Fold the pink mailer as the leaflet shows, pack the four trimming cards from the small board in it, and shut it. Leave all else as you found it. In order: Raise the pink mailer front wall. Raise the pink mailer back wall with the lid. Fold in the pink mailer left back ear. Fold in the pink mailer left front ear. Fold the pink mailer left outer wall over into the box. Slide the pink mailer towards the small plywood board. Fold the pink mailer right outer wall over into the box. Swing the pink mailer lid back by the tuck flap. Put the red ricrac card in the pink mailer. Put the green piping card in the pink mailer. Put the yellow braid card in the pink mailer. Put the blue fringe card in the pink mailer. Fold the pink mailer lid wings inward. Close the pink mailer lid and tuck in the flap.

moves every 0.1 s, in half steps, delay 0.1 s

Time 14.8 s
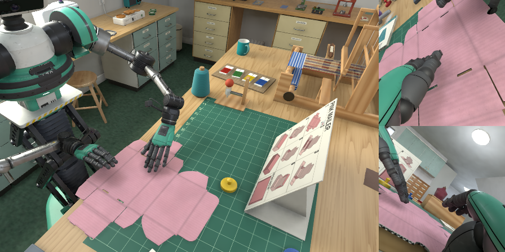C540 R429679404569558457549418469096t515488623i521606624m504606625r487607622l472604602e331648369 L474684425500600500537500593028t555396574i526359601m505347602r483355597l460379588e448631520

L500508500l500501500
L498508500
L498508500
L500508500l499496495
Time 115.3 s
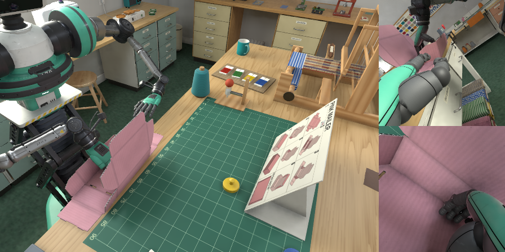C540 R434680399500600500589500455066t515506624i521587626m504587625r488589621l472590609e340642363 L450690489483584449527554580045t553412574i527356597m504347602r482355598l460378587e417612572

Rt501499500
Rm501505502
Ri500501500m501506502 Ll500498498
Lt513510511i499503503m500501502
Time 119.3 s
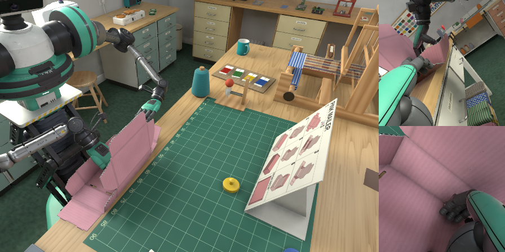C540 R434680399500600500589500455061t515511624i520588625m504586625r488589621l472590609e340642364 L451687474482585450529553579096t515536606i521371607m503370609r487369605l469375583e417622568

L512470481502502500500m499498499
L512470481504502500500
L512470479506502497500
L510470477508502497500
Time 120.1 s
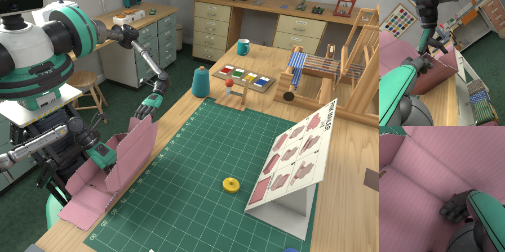C540 R434680399500600500589500455061t515511624i520588625m504586625r488589621l472590609e340642364 L454676466483589457533546582096t515536606i521371607m504370608r487369605l469375583e424617566

L504474474510502497500m500498499
L501474472510502497500
L499474472510502497500
L495476470512502495500
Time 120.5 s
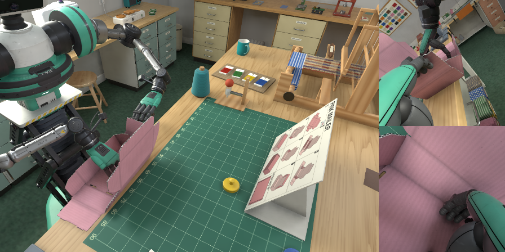C540 R434680399500600500589500455061t515511624i520588625m504586625r488589621l472590609e340642364 L454670461485592463535540585096t515536606i521371607m504369608r487369605l469375583e428615565

L495476470512502495500m500499499
L493478467514502495500
L495480468514502495500
L495484472510500495500
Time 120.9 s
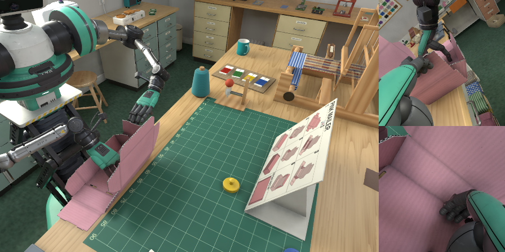C540 R434680399500600500589500455061t515511624i520588625m504586625r488589621l472590609e340642364 L452666456488595472537531587096t515536606i521371607m504369608r487369605l469375583e431616562

L498490480508500497500
L499496488
hold
Lm499500500
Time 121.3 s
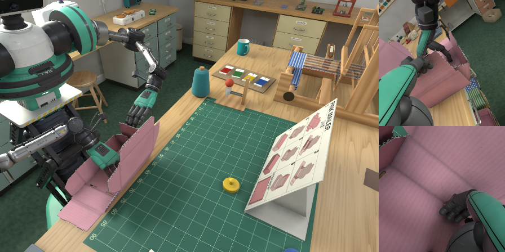C540 R434680399500600500589500455061t515511624i520588625m504586625r488589621l472590609e340642364 L452664453490596476538526589096t515536606i521371607m504369608r487369605l469375583e433618559

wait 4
L500502498i500499500m500500501
Lm501500501
hold
hold
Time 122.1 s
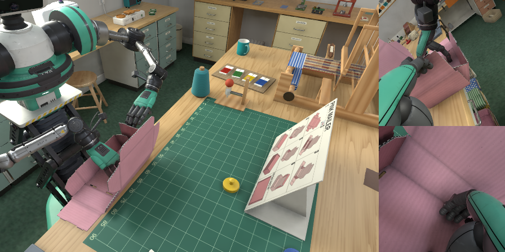C540 R434680399500600500589500455061t515511624i520588625m504586625r488589621l472590609e340642364 L451664453490596476538526589096t515536606i521370607m504369608r487369605l469375583e433618559

R502500498500500500500
Li501500500
R504502498
hold
Lm499500499
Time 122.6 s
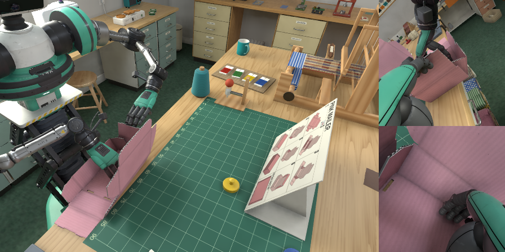C540 R435680399501600500589499455065t515507624i521587625m504587625r488589621l472590609e340642364 L452664452489596476538526589096t515536606i521370607m505369609r487369605l469375583e433618559

hold
hold
R500500500500500500500
L500500500
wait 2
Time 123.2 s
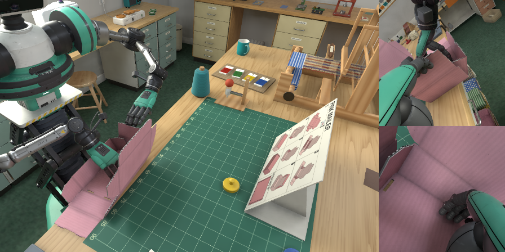C540 R434680399501600500589499455066t515507624i521587626m503587625r488589621l472590609e340642364 L452664452490596476538526589096t515536606i521370607m504370608r487369605l469375583e433618559

L500502504496500500500t500499502i500502502m500501502r500502502l500501502
Rt500499500i500501500m501501500r499501500l500501500 L501502508494500503500t500494506i500508506m500507506r500508506l502506507
Rt500498500i500502500m500502500r499502500l500502499 L501504512490500505500t500489509i500512510m500512510r500512510l503510510
Rt500497500i500503500m500503500r500503500 L503506516487500507500t500489508i500512509m500512509r500512509l502511511
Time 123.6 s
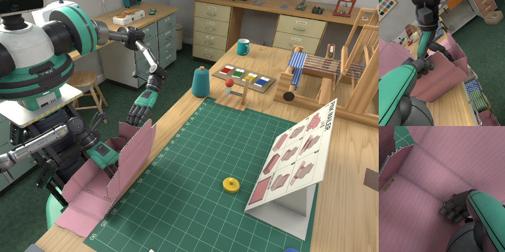C540 R434680399501600500589499455066t515506624i521588626m504588625r488589621l472590609e340642364 L452664453489596473538529588096t515533610i521375611m504374612r487374609l471379589e432617560

Rt500497500m500503500l500503499 L504510518485500507500t500491505i500512508m500512508r500512508l501512510
Rm500503500 L504510518484500505500t500495503i500513508m500512508r500513508l500511508
L504510518484500505500t500496502i500511506m500512506r500512506l500511507
L506510520484500505500t500497502i500512504m500512503r500512503l500511506
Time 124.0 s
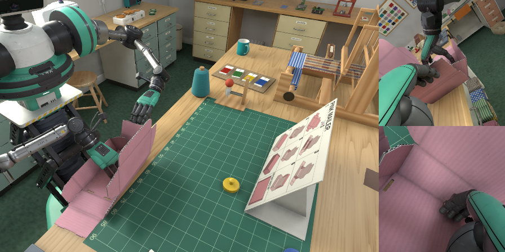C540 R434680399501600500589499455072t515503624i521590626m504591625r488591621l472592608e340642364 L452666456484592463536540584096t515521618i521390622m504390623r487390620l472395602e429616563

L506512520487502507500t500495503i500512502m500512501r500512501
L506514520487502507500t500492504i500509501m500512500r500512500
L508514519487500507500t500493504i500510500m500512500r500512500l500503501e488514503
L508514519484500505500t500490503i500512500m500512500r500511500l500507503
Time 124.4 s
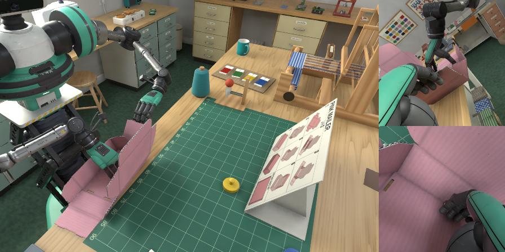C540 R434680399501600500589499455072t515503624i521590626m504591625r488591621l472593608e340642364 L453668460480586454534550579095t515514622i521404625m504406625r487406622l472404606e426618564

L505512516488500505500t500490502i500512500m500512500r500512500l500511503
L503510512490500505500t500491501i500506500m500505500r500505500l500511502
R496504500500500504500 Lt500489500i500505500m500505500r500505500l500506500
R492506501503500506500m500499500 L500502502t500487500i500504500m500503500l500503500
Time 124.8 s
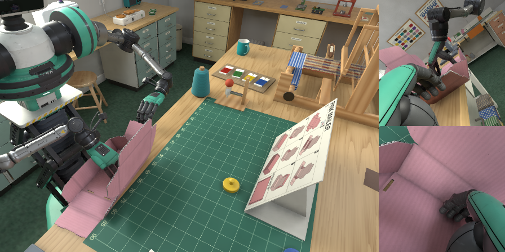C540 R434680399501600500589499455073t515503624i521590626m504592625r488591621l472593608e340642363 L455670463477581447532558575071t515503624i521417625m504417625r487417622l472416610e424621565

R492498501 Lt500487500
R492488501 Lt500498500i500501500m500501500
R494478501501498506500m500497500 Lt500489500i500507500m500504500
R496472500503496508500m500499500 Lt500498500i500501500m500501500
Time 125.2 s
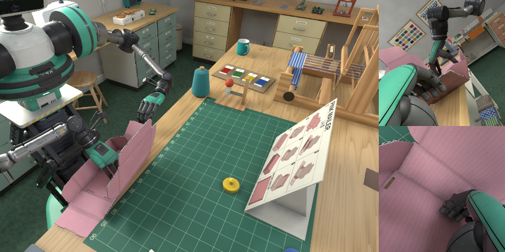C540 R433679399498600501589502455072t515503624i521590626m504591625r488591621l472593608e340642363 L455670463477581447532558575056t515491624i521420625m504420625r487420622l472418610e424622564

R492466503505496510500
R488460505507498511500m500501500 Lt500499500i500497500m500498500
R483456508505498514500
R479458508505498514500 Lt500498500
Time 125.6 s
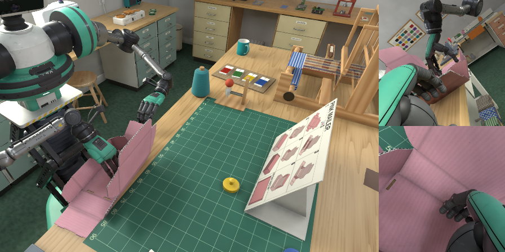C540 R431672400491600504590510457072t515503624i521590626m504591625r488591621l472593608e343640362 L454670463477581447532558575051t515487624i521421625m504421625r487420622l472418610e424622564

R469468511505496510500
R463480513503496508500
R455492516e481494492
R455502518500498502500
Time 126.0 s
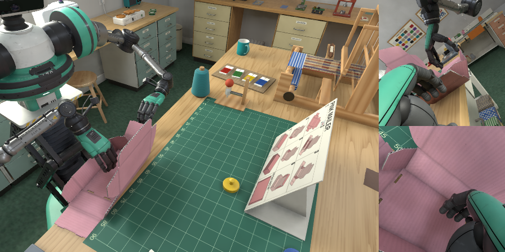C540 R424666403485599506590517460073t515503624i521590626m504591625r488591621l472593608e343639361 L455670463477581447532558575050t515486624i521421625m504421625r487420622l472418610e424622564

R463516515
R475530512
R490540505
R502544500
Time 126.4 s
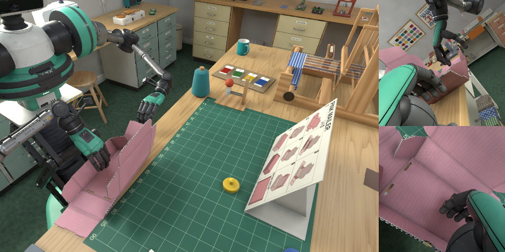C540 R418670406484599506590517460073t515503624i521590626m504591625r488591621l472593608e338639361 L454670463477581447532558575050t515486624i521421625m504420625r487420622l472418610e424622564

R517540492
R527530487
R529516487
R525508490
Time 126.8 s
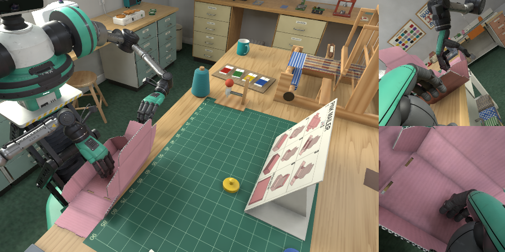C540 R421677404484598506590517460073t515503624i521590626m504591625r488591621l472593608e337641362 L454670463477581447532558575050t515486624i521421625m504420625r487420622l472418610e424622564

R515510493
R506516495
R500520500
R498524500
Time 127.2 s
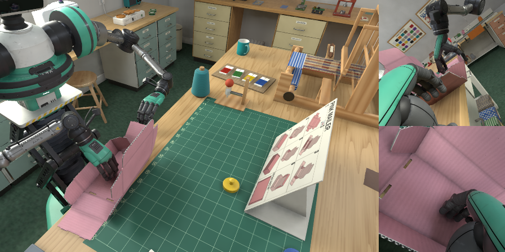C540 R424679403485599506590516460072t515502624i521589625m504590625r488591621l472593608e339641362 L454670463477581447532558575050t515486624i521421625m504420625r487420622l472418610e424622564

R496526500i500502500
Rt501501500
Ri501504500
Rt501502500m501502501
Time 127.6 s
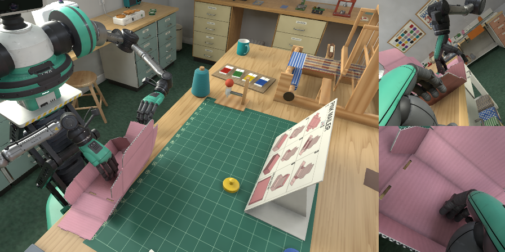C540 R425679403488599506591513460072t515502624i520588625m504589625r488591621l472593608e338641362 L454670463477581447532558575050t515486624i521421625m504420625r487420622l472418610e424622564

hold
Ri501505500m501503501
Rt500502501
Ri501506500 L504500500
R498522500503498510500m501504501
Ri501507500 L504500498
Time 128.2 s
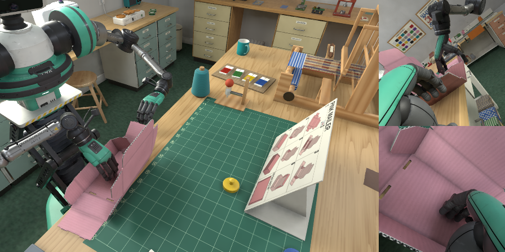C540 R424679403488599505591513460072t515502625i521589625m504590625r488591621l472593608e338642362 L454670463477581447532558575050t515486624i521421625m504420625r487420622l472418610e424622564

L504500498
Ri501507500
Rm501504502
R498524500i501508500 L506498497498500500500t500495500i500505500m500505500r500505500l500504500
L506492499494498503500
Rt500501499i501509499m501505501 L508482497488496505500t500495500i500505500m500505500r500505500
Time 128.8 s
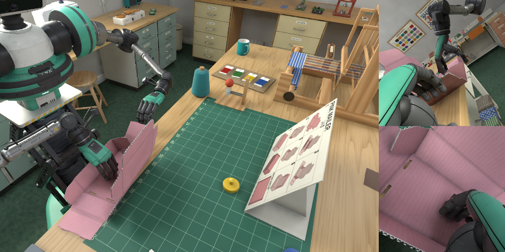C540 R424679403488599505591513460071t515503625i521589626m504590625r488591621l472593608e338641362 L454669463477581446532558575048t515485624i521422625m504421625r487421622l472419610e424622564

Rt500503500i500503499m500499500r500495500l500496501 L508474495483496508500t500496500i500504500m500504500r500505500l500504500e480522500
Rt500510501i500497500m500497500r500494500l500494501 L509470491479496508500i500502500m500501500l500504500
Rt500512501i500495500m500496500 L509472487477496510500t501483496i499509498m500505499e477546486
Rt500507500i500498500m500498500 L508476477479496510500t500498500i500502500m500501500e478556476
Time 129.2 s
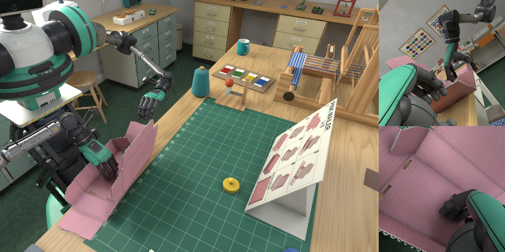C540 R425679403488599505591513460068t515505625i520588625m504589625r488588621l472589609e338641362 L455664462476574437528567568037t515479624i521428625m504427625r488427622l472424610e421625564

Ri500497500m500496500r500496500l500497500 L505484469481498508500t501487497i500507499m500505499
Rm500496500r500495500l500495500 L501492464486500505500t499507502i500496501m500499501
Ri501497500m500495500r500494500l500495500 L497498464490500503500
Ri501497500l500496500 L493504467
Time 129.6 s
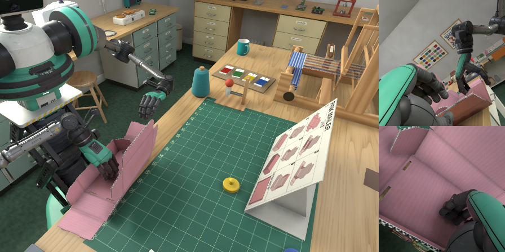C540 R425679402488599506591513461059t515512625i520586625m504586625r488583621l472584609e338642362 L456660457473564428523577559022t516469623i521434625m504431625r488428622l472426610e418635559

Ri501496501r500497500 L491514469m500499500
Rt500500499m500498501r500497500l500498500 L491522471
L491526473
L491526473
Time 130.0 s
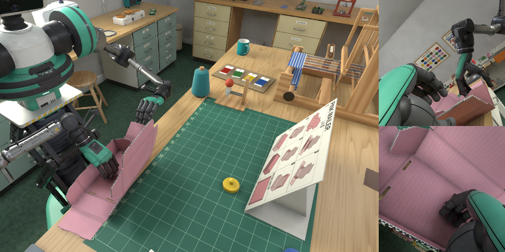C540 R425679402488599506591513460057t515512625i520586625m504582625r488578621l472580609e338642362 L454663450472562426522579558034t515477625i521429625m504428626r488428622l472426610e418639555

Rt499493501i501504501m500509500r500514500l500512500 L491524473
Rl500513499 L491524473
Rt500494500i501504500 L491524473
L494522474
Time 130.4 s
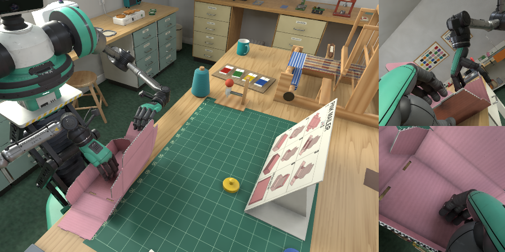C540 R425679403488599506591513461065t515506625i520587626m504586625r488588622l472590609e338642362 L452668445472562426522579558034t515477625i521429625m504428625r488428622l472426610e417643551

Rt500498500i501504500m500504500 L496518478
Rt500498500m500504500 L499512486
Ri501505500m501505501
Rm501505501 L502502498
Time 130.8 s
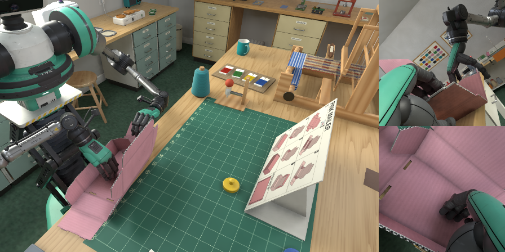C540 R425679403488599506591513461070t515503625i520588625m504588625r488591621l473590609e338642362 L450671441472562426522579558034t515477625i521429625m504428625r488428622l472426610e417645548

Ri501506500m501505501
Rm500506501
Ri501506500 L504502498t500496500i500503500m500503500r500503500l500502500
Ri501507500 L504506498t500494500i500505500m500505500r500505500l500504500
Rm500506501 L504510496t500494500i500505500m500505500r500506500l500505500
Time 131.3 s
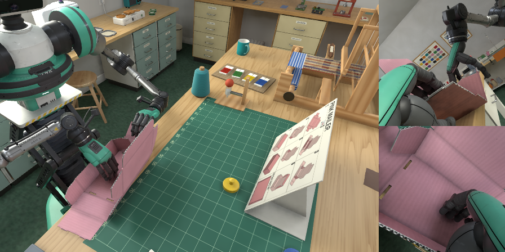C540 R424679403488599506591513461071t515503624i521589625m504589625r488591621l473590609e338642362 L450671441473562426523579558031t515475625i521430625m504430625r488430622l472427610e417645548

Ri502507500 Lt500494500i500505500m500505500r500506500l501505500
Rm500507501 Lt500495500i500505500m500505500r500506500l501506500
Ri502508500 Lt500495500i500505500m500505500r500506500l500506500
Lt500495500i500505500m500506500r500506500l500505500
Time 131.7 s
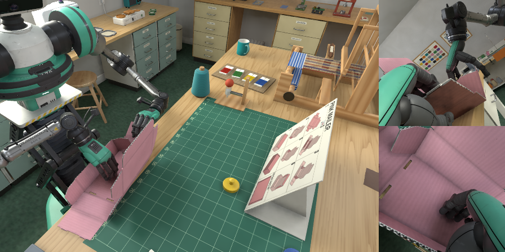C540 R424679403488599506591513460071t515503624i521589625m504590625r488591621l473590609e338642362 L450672440473562426523579558017t515468625i521437626m504437626r488437622l473434610e417646548

L504502498500500502500t500495500i500505500m500506500r500506500l500506500
Ri502508499m500507501 L504502498502500502500t500495500i500506500m500506500r500506500l500506500
Ri502509499 L504502498510500497500t500494500i500506500m500506500r500506500l500506500
L504502498519500492500t500494500i500506500m500506500r500505500l500506500
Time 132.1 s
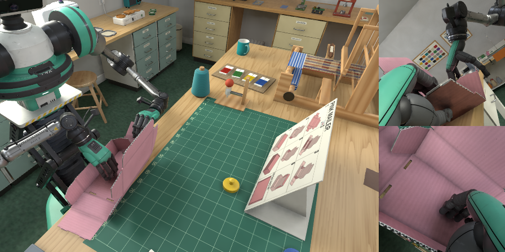C540 R424679403488599506591513460072t515503624i521589626m504590625r488591621l473590609e337642362 L450672440472563427522578558004t515462625i521443626m504444626r487445622l472441610e417646548

L504502498525500492500t500498499i500502499m500501499r500505499l500507500
L504502498525500492500t501487495i500506497m500502498r500503499
Rm500507501 L504502496525500492500t503475488i499510494m501505496r501504498e530464515
Ri502510499 L504502498525500492500t504468484i499514493m501507496r501505498
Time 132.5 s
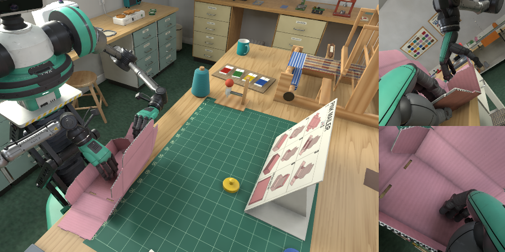C540 R424679403488599505591513460072t515503624i521590626m504590625r488591621l473591609e338642362 L450673441477575438527566570000t515461625i521447625m504446625r487448622l472448610e421641551

L504502498527500491500t504470485
Rl500502499 L504502498527500491500m500508497
Ri503510499m500508501 L502504496525500492500r501506497
L502506496525500492500
